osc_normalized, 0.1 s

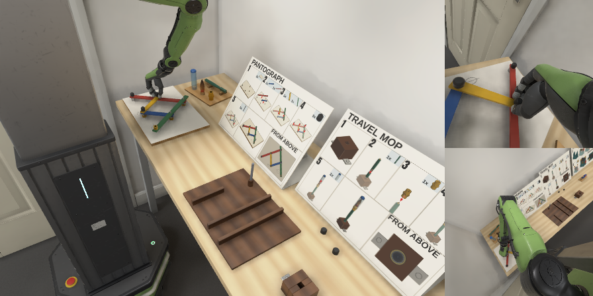R 216 -401 57, 0 0 -100, 90 43 0, 12, tips 14 28 124, 23 55 124, 7 57 123, -10 43 56. Base. Camera -974 -20 755, 66 -40 -64, -52 -86 0

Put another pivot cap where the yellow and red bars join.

[0.000, 0.000, 0.000, 0.000, 0.000, 0.000, 0.77, 0.000, 0.000, 0.000, 0.000, 0.000, 0.000, 0.000, 0.000, 0.000, 0.000, 0.000, 0.000, 0.000, 0.000, 0.000]
